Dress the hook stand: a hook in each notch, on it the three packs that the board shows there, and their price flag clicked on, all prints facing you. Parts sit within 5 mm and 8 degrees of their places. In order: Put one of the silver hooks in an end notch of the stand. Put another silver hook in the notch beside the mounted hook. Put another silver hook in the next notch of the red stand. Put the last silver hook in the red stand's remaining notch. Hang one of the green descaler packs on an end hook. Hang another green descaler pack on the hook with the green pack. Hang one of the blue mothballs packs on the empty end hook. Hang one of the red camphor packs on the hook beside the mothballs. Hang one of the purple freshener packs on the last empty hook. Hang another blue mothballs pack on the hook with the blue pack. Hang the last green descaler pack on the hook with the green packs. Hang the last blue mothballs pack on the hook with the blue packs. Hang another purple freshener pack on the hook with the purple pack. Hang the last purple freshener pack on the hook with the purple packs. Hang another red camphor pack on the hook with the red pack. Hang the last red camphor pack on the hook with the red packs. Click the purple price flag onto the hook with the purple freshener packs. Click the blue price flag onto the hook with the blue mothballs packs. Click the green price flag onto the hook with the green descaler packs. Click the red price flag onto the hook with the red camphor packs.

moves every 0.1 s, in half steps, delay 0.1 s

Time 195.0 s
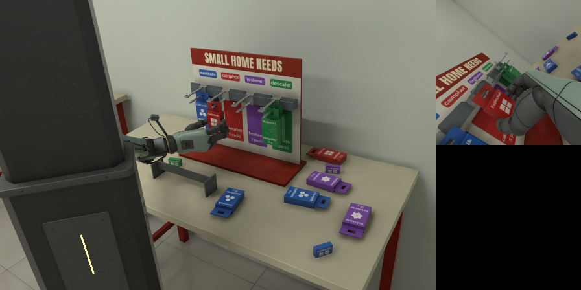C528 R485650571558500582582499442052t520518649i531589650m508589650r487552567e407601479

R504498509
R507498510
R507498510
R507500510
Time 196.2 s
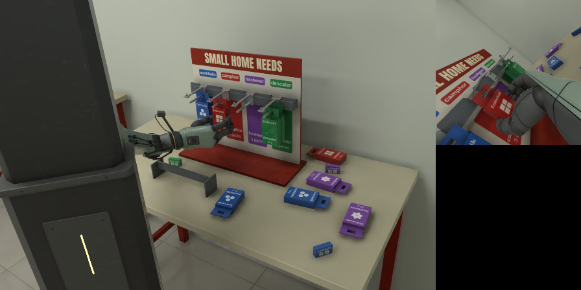C528 R489650577558500582582499442052t520518649i531589650m508589650r487552567e410601485

R506500511
R504500509
R506500508
R507500510
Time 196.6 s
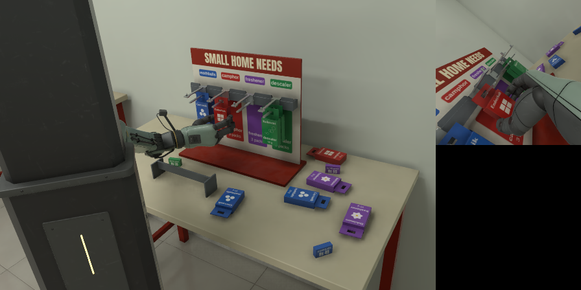C528 R490650579558500582582499442052t520518649i531589650m508589650r487552567e411600488

R507500510
R508500507
R508500507
R506500508
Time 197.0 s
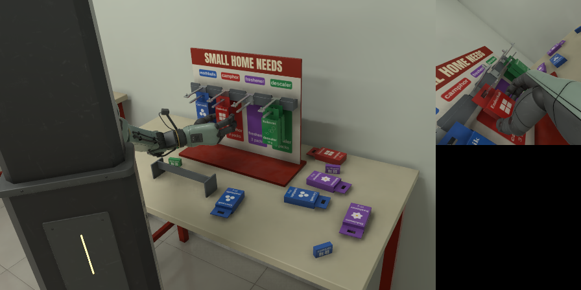C528 R492650581558500582582499442052t520518649i531589650m508589650r487552567e412600491

R504502505
R501504502
hold
hold
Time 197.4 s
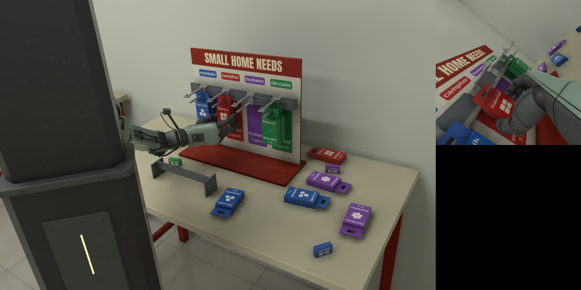C528 R493651582558500582582499442052t520518649i531589650m508589650r487552567e413599493

R500500500
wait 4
Rt502515499i500494499m499492498
Rt501507500i500497500m500496499
Rt499500500i499500500m501500500
Rt499500500i500501500m500501500
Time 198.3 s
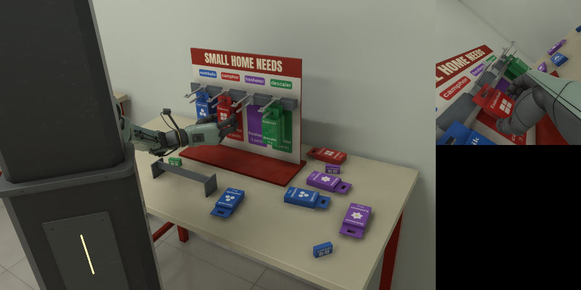C528 R493651582558500582582499442053t520517649i531589650m508589650r487552567e413599493

Rt500500499m500501500
Rt501500500i500501500m500501500
Rt501498500i500502500m500502500
Rt500495500i500507500m500507500r500499502
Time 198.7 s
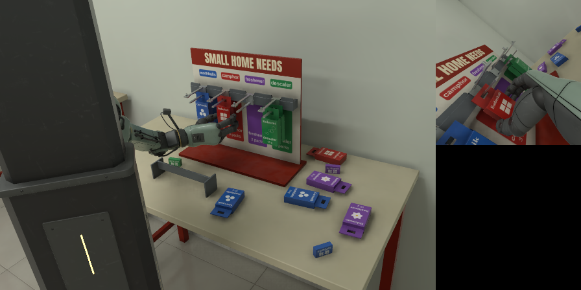C528 R493651582558500582582499442056t520515648i531591650m508591650r487552567e413599493

Rt500493500i500509500m500510500r500498506
Rt499496500r500499506
Rt499500500m500503500r500499507
Rt500502500r500499506
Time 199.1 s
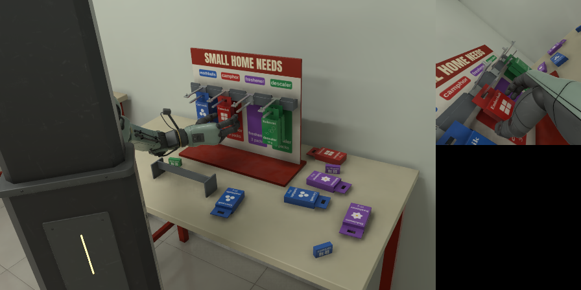C528 R493651582558500582582499442071t520509649i531599650m508600650r487550572e413599493

Rr500499505
Rr500499503
hold
hold
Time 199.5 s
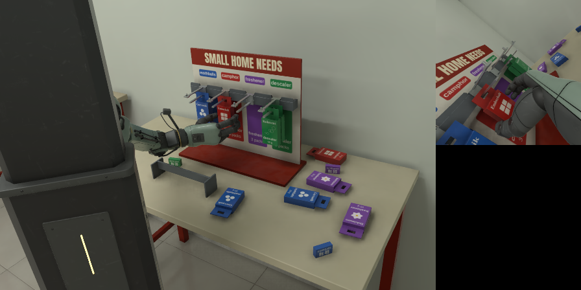C528 R493651582558500582582499442070t520511649i531600650m508600650r487549579e413599493

R488500484t500499500i500501500m500501500
R476500465
R463502450
R454504445497496500500
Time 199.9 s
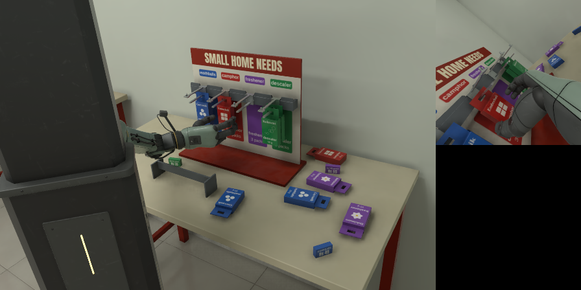C528 R489651577558500581581499442071t520511649i531601650m508601650r487548579e411600488

R456506455494492499500
R464506475490488500500
R468508497486484501500
R470510510483480500500
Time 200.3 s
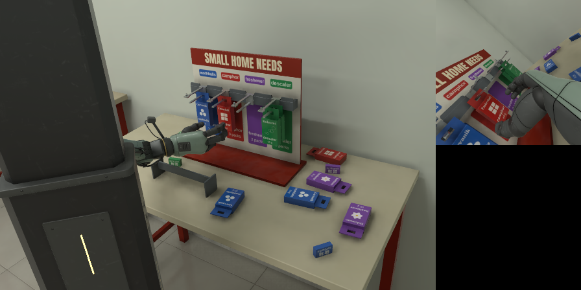C528 R480653570552506585585496448071t520511649i531601650m508601650r487548579e406601474

R470512517480476497500
R470510520479476498500
R470510523479476498500
R471510524479476496500
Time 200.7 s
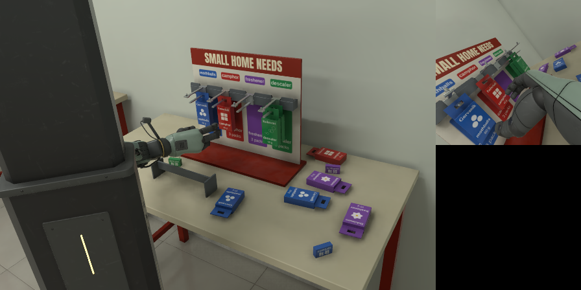C528 R472656574537519591593489465071t520511649i531601650m508601650r487548579e404601467

R473512520478476494500
R473512520479476496500
R471510522479478496500
R470510520478478494500
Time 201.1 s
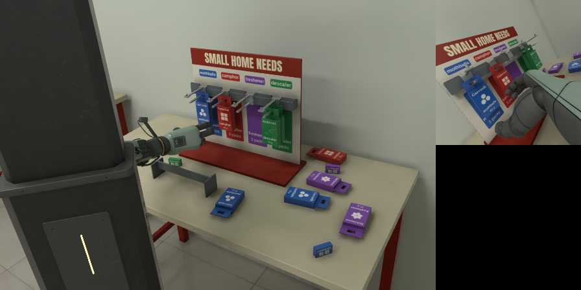C528 R464659580520535591597480487071t520511649i531601650m508601650r487548579e403600463

R470510520480476493500
R473510520481474492500
R473508520481476492500
R469508518481476492500
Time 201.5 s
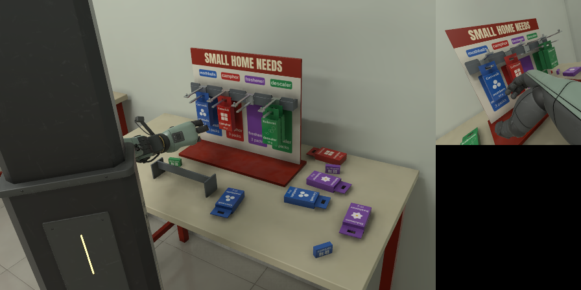C528 R458662584507547588597474506071t520511649i531601650m508601650r487548579e402600462

R468508517483474490500
R469508516483476490500
R468506514483476490500
R468504514484474489500
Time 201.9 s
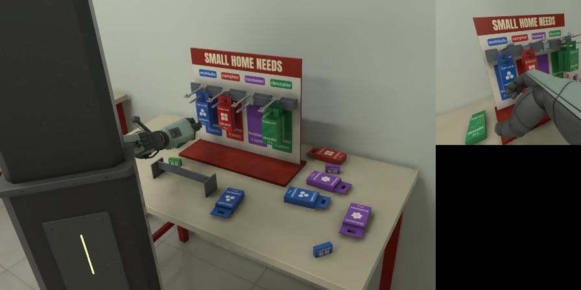C528 R451664587496559581591470527071t520511649i531601650m508601650r487548579e401600461

R468506511484474489500
R469504508487476490500
R475498506491482492500
R484498505494486495500
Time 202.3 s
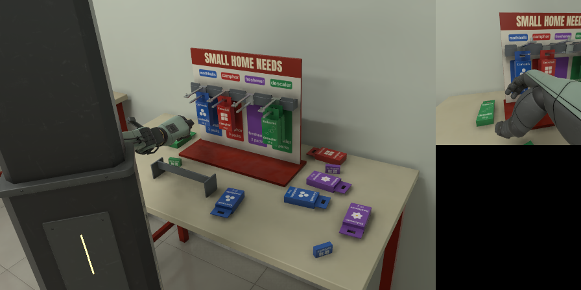C528 R444666589487568572582466547071t520511649i531601650m508601650r487548579e401600461

R488500504495490496500
R488500504495492496500
R488500504495492496500
R485500504495490496500
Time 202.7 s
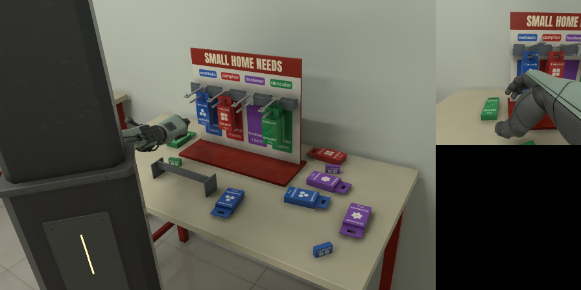C528 R441666590484571568576466554071t520511649i531601650m508601650r487548579e401600461

R478500504492486493500
R472502503489478488500
R468502504489474488500
R466500505489474488500
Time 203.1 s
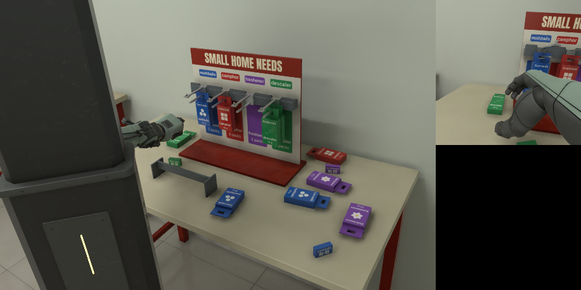C528 R435667590480577560566465566071t520511649i531601650m508601650r487548579e401600461

R467500502490474487500
R466500501490472487500
R466498501490472487500
R467498500490472487500
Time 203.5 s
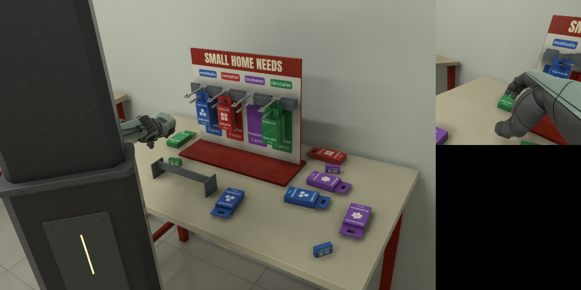C528 R428668590477584549547465581071t520511649i531601650m508601650r487548579e401600462

R467498500492472489500
R464498499492472489500
R463500498493472488500
R463500498493472488500
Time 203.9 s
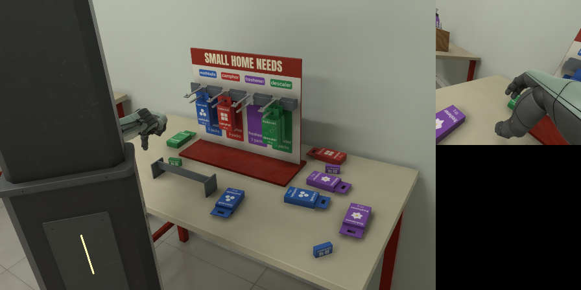C528 R420668589476589538525467591071t520511649i531601650m508601650r487548579e402600463

R466498498493472488500
R469498498493472488500
R467500500494472489500
R467500500494472489500
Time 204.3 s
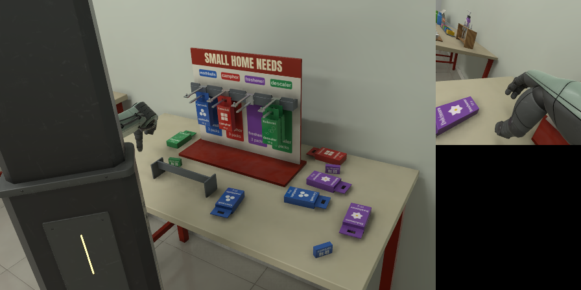C528 R412668588478593529501471596071t520511649i531601650m508601650r487548579e403600465

R467500500494470489500
R468500501494470489500
R469502498494472489500
R469500498494472489500
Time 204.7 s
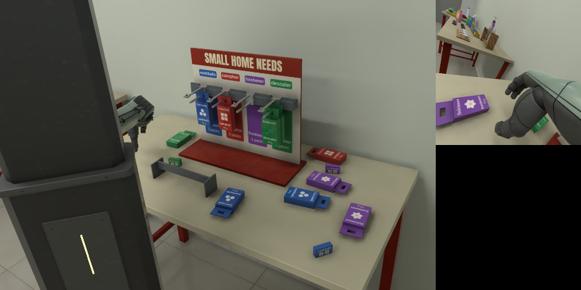C528 R405668588482596520477476594071t520511649i531601650m508601650r487548579e404601468

R468500497494470489500
R469500498496470491500
R470500500496470491500
R469502498496470491500
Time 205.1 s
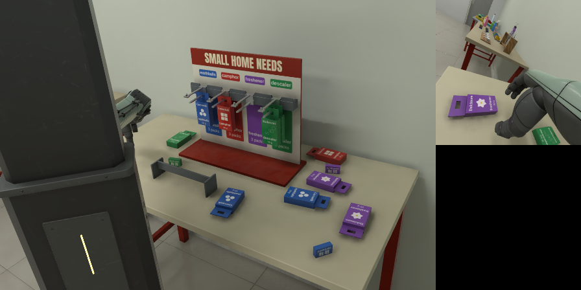C528 R398668587487598513455482587071t520511649i531601650m508601650r487548579e406601473

R470502500496472491500
R470502500496472491500
R472500499496470491500
R472500499494470492500
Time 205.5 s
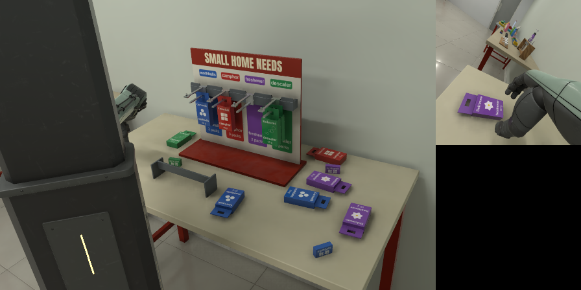C528 R392669587492599508435489575071t520511649i531601650m508601650r487548579e407601479

R472500499494470492500
R472502499494470492500
R473506500495472494500
R476510501494474495500
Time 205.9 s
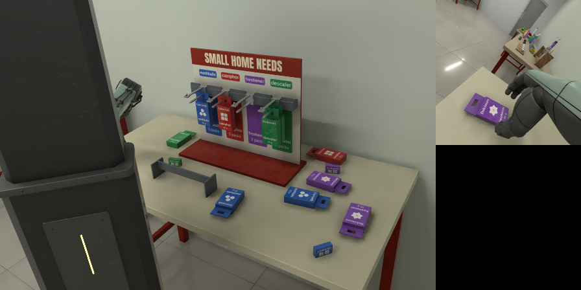C528 R386669587498600502419497558071t520511649i531601650m508601650r487548579e407601486

R484518499495482496500
R494526499499492498500
R499520498
hold
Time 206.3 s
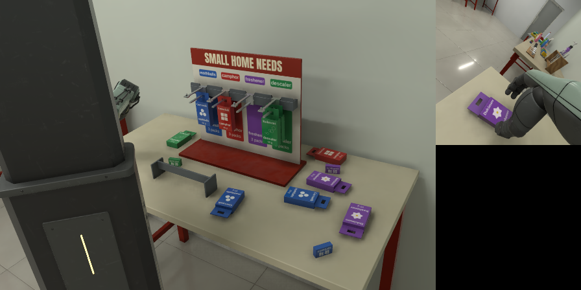C528 R383674586501600500413501548071t520511649i531601650m508601650r487548579e407600492

hold
hold
hold
hold
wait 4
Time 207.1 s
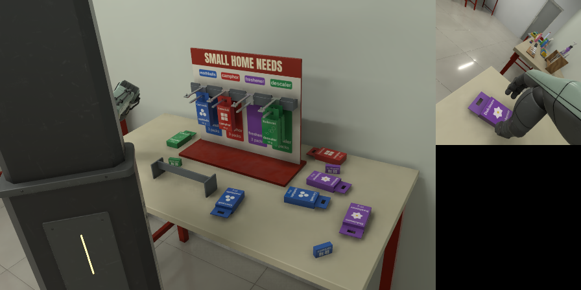C528 R383674586500600500413500549071t520511649i531601650m508601650r487548579e407600492

R501504502
R501508502
R501512502
R502512499
R500510497
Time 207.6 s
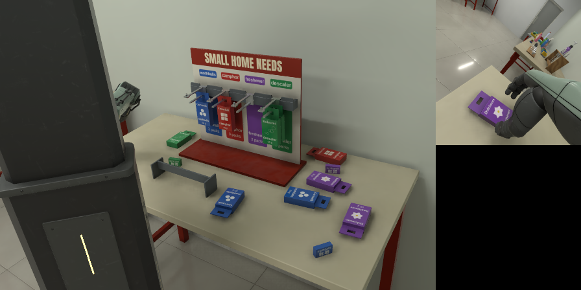C528 R383676587500600500413500549071t520511649i531601650m508601650r487548579e408600493

R499510498
R500512500
R500512500
R500510500
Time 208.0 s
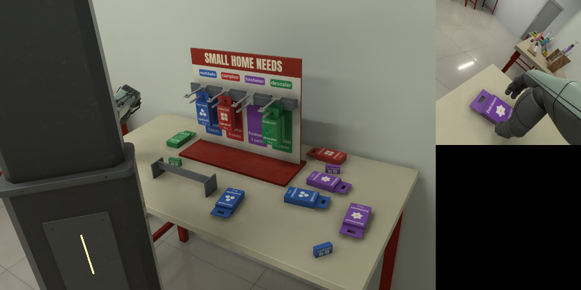C528 R383679586500600500413500549071t520511649i531601650m508601650r487548579e408600493

R498510501
R498510501
R498510501
R500510500
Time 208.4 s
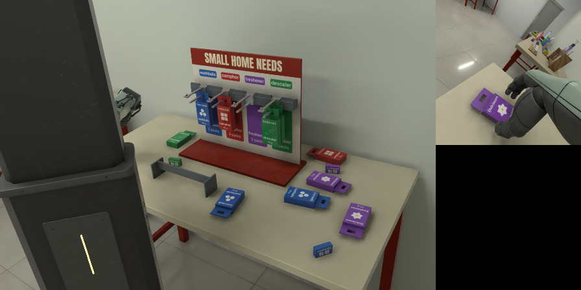C528 R383681586500600500413500549071t520511649i531601650m508601650r487548579e408599494

R500510500
R501510502
R501510502
R500510500498500501500
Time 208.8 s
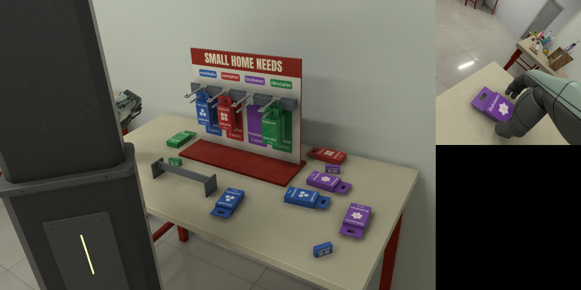C528 R383683587500600500413500549071t520511649i531601650m508601650r487548579e408599495

R500510500
R500510500
R500512500
R498508501
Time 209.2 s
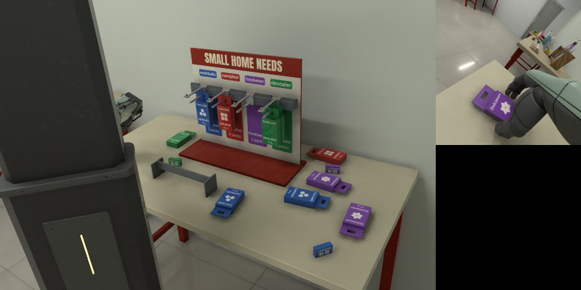C528 R383686587500600499413500549071t520511649i531601650m508601650r487548579e408599496

hold
hold
Rt500501500i500499500m500499500
Rt500505500i500496500m500496500
Ri500495500m500495500
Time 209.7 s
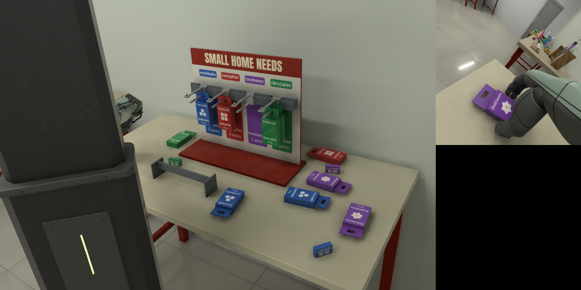C528 R383687587500600499413500549071t520511649i531600650m508601650r487548579e408599497

Rt500505500i500495500m500495500
Rt500504500i500495500m500495500
Rt500504500i500495500m500495500
Rt500504500i500495500m500494500
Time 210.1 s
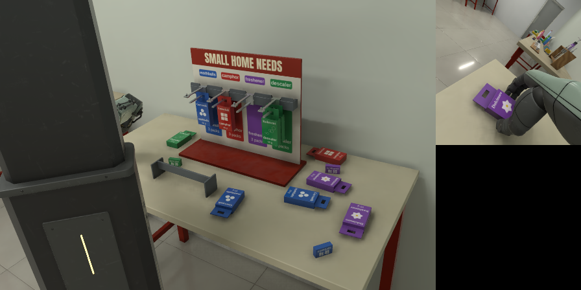C528 R383687587500600499413500549058t520517649i531594650m508594650r487548579e408599497

Rt500499500i500499500m500494500
Rt500503500i499498500m500499500
Rt500510499i499496499m500497498r500500498
Rt501517498i499493499m500495498r500500496
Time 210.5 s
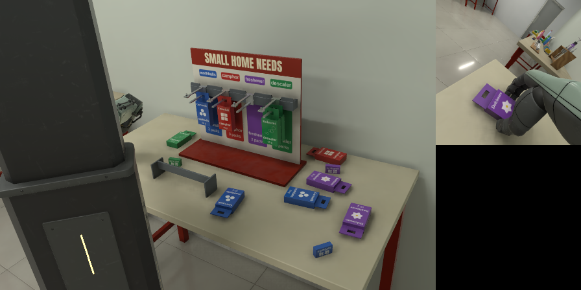C528 R383687587500600499413500549055t520517649i531591650m508591650r487548579e408599497

Rt501516498m499494498
Rt501516498i499491499m499492498r500500496
Rr500500497
Rr500500497
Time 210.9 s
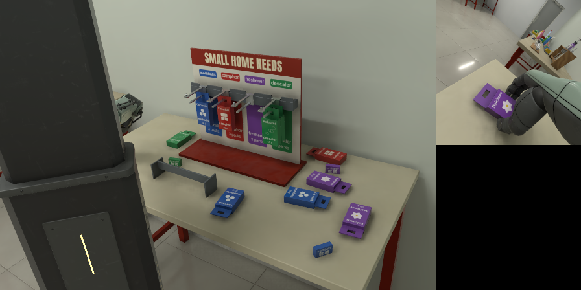C528 R383687587500600499413500549053t520519649i530591650m508591650r487548574e408599497

Rt501516498r500501497
hold
Rr500501497
hold
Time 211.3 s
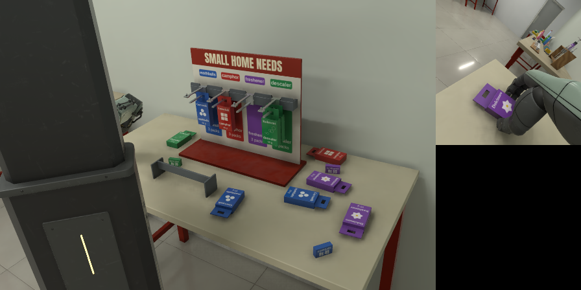C528 R383687587500600499413500549052t520519649i530591650m508590650r487549571e408599497

Ri500492499r500501498
hold
R501488502r500502499
R500470503
R503454500500502500500
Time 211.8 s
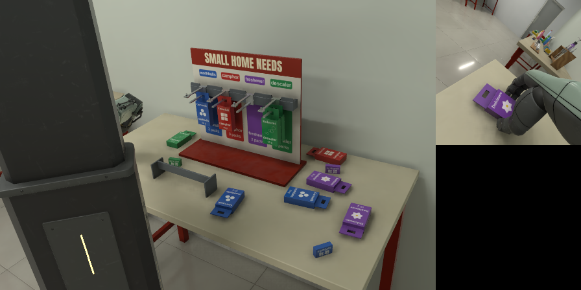C528 R383686587500600499413500549052t520519649i531591650m508590650r487551568e408599496

R508444497501506502500
R514448495501512502500
R520460497501518502500
R528478497502524503500
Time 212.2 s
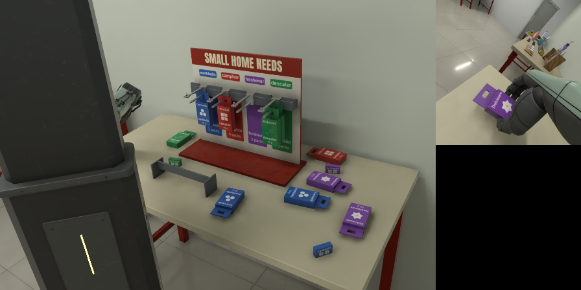C528 R385674587499600500415499553052t520519649i531591650m508590650r487552568e408600491

R533490498504528505500
R535496496503530508500
R536496495503530508500
R537498492504530505500
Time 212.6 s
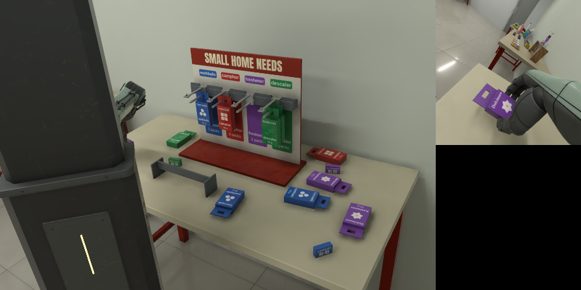C528 R391671586495600503428494569052t520519649i531591650m508590650r487552568e408601483

R537500492504532505500
R538500494503532508500
R539498496503530508500
R539498496503530508500
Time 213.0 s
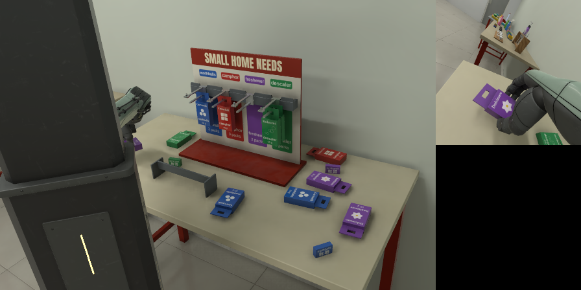C528 R400671585491599507447489584052t520519649i531591650m508590650r487552568e407601475

R538500497503530508500
R539498498503530508500
R543498498503532508500
R544498495503532508500
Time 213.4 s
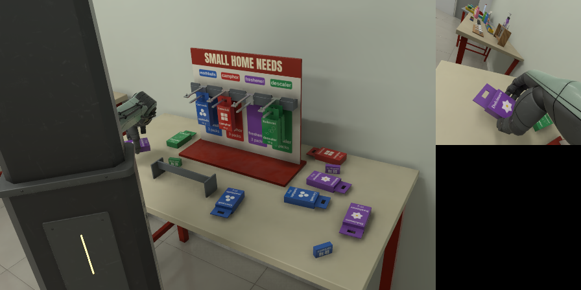C528 R408670584486598512469484594052t520519649i531591650m508590650r487552568e405601470

R542500493503530508500
R542500493503530508500
R541500494504530509500
R539500496506530508500
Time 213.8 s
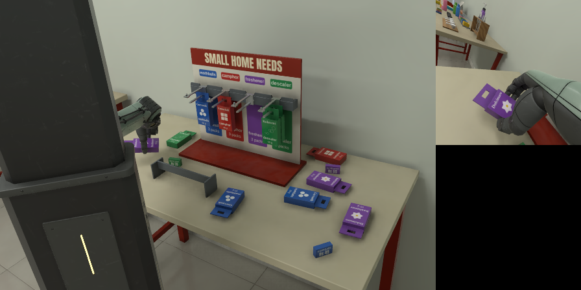C528 R418670583483597518494480598052t520519649i531591650m508590650r487552568e403601466

R540500497506530508500
R541500494504530509500
R544502492504530509500
R544502492507528510500
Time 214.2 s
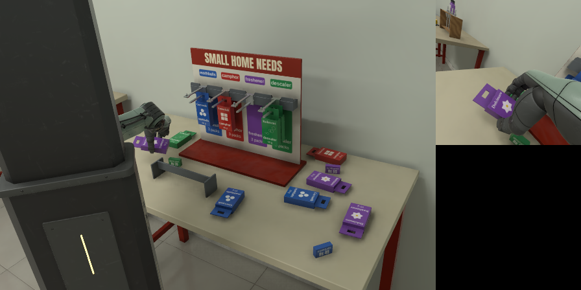C528 R427670583481594527518477596052t520519649i531591650m508590650r487552568e401600464

R542502493507528510500
R542502493507530510500
R543502490507530510500
R543502488507530510500
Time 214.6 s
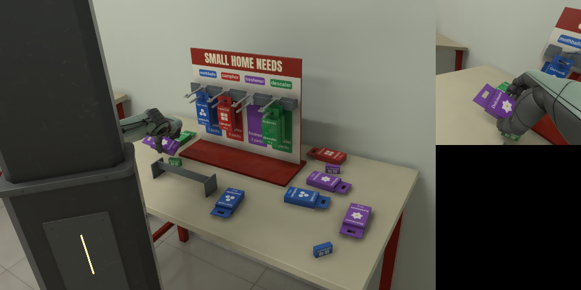C528 R437670582480591536541474587052t520519649i531591650m508590650r487552568e399600462

R543502488509530508500
R543502488509528508500
R543500488509528508500
R543498488509530508500
